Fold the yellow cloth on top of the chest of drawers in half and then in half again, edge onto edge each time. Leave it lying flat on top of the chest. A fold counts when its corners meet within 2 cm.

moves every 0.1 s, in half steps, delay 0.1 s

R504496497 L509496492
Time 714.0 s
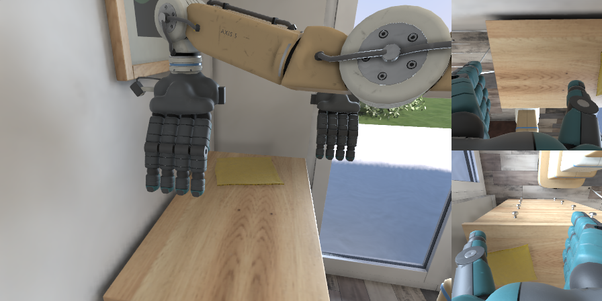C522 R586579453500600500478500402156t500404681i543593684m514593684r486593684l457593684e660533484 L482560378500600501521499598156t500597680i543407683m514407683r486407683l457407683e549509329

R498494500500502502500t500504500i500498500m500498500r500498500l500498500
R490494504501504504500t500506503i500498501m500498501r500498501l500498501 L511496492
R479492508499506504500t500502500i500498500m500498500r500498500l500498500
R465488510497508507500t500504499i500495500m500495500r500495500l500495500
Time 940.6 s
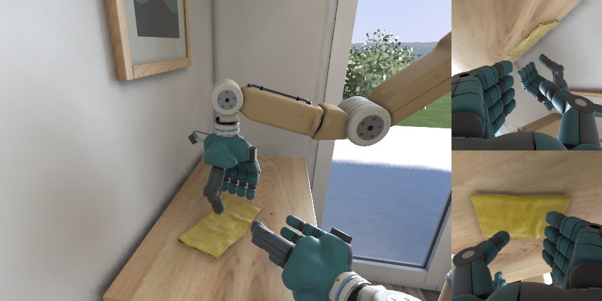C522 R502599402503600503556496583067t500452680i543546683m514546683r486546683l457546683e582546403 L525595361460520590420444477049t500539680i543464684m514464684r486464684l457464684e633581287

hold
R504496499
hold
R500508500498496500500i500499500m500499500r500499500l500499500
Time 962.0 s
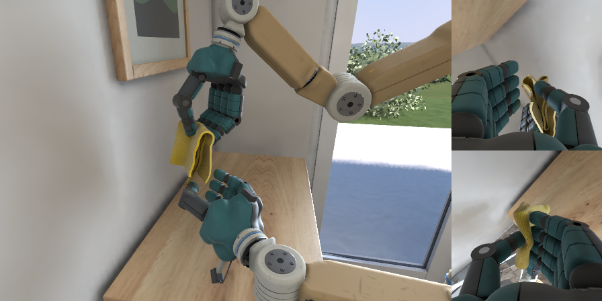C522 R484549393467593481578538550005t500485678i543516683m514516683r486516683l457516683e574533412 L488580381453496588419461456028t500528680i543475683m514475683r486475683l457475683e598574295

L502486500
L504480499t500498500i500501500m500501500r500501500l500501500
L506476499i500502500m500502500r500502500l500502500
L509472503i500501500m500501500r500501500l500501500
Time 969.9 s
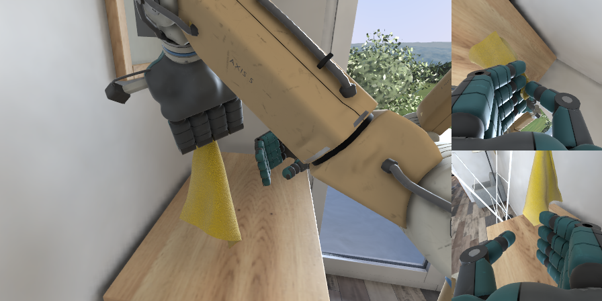C522 R534582408446531422421513560043t500464680i543533684m514533684r486533684l457533684e651568446 L488538370501577563457443570000t500511677i543488683m514488683r486488683l457488683e550534295

L506486499487502504500
L504490497
L504494497498500500500
hold
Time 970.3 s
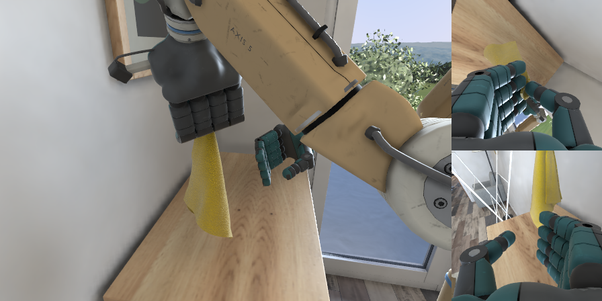C522 R534582408446531422421513560043t500464680i543533684m514533684r486533684l457533684e651568445 L489536370500583556459448575000t500511677i543488683m514488683r486488683l457488683e548530300

hold
L504496497
hold
hold
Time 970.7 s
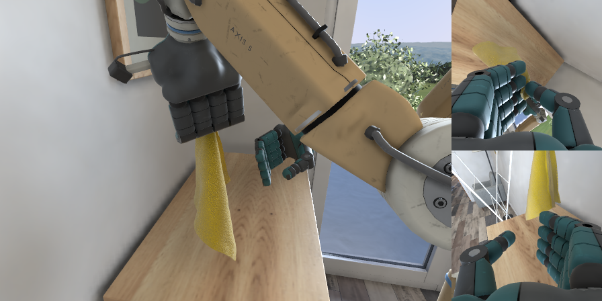C522 R534582408446532422421513560043t500464680i543533684m514533684r486533684l457533684e651568445 L489536370500583556459449575000t500511677i543488683m514488683r486488683l457488683e548529300

R501498496 L503496493
R501498496500498500500
hold
hold
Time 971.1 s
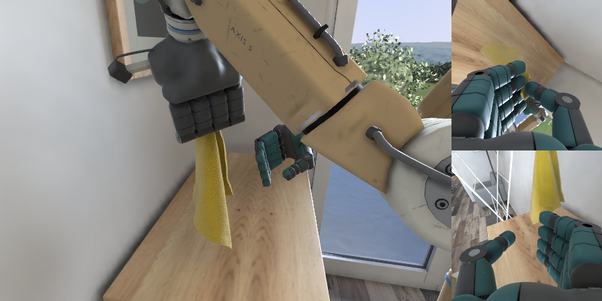C522 R534582407447531421420513559043t500464680i543533684m514533684r486533684l457533684e650568445 L489536370500583556459449575000t500511677i543488683m514488683r486488683l457488683e548529299

hold
hold
hold
hold
